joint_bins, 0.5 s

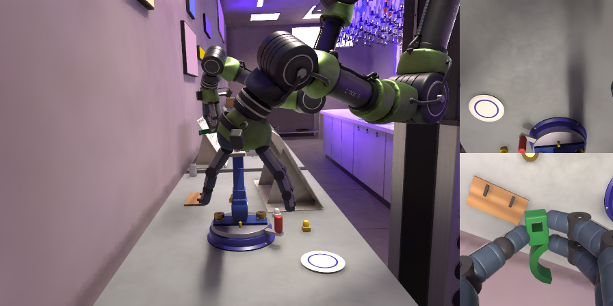R joints 5 13 106 -39 -105 -124, 522 -326 289, -6 1 -100, -21 98 2, 11, tips 0 -13 144, 12 15 146, -12 15 146. L joints 16 16 93 28 -80 136, 602 320 233, 0 0 -100, 86 -50 0, 126, tips 0 75 145, 12 -74 147, -12 -74 147. Torso joints 842. Base. Camera 762 854 415, -24 -95 -18, -97 25 -4

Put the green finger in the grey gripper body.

82 142 112 134 135 123 1 128 128 128 128 128 128 128 128 128 128 128 128 128 128 128 255 128 128 128 128 128 128 128 128 128 128 128 128 128
